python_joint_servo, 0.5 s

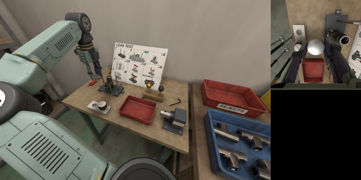R joints -82 114 77 79 67 106 -83, 648 330 188, 0 0 -100, 98 -18 0, 40. Torso joints 606. Base. Head 11 41. Camera 238 17 483, 74 15 -66, 20 -98 0
arm.servo_j([-1.431, 1.994, 1.341, 1.379, 1.177, 1.856, -1.444])
arm.gripper.move(0.040)
torso.move(0.606)
base.move(0.000, 0.000, 0.000)
head.move(0.200, 0.721)

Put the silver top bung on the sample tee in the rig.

arm.servo_j([-1.183, 2.002, 1.432, 1.127, 1.226, 1.864, -1.416])
arm.gripper.move(0.001)
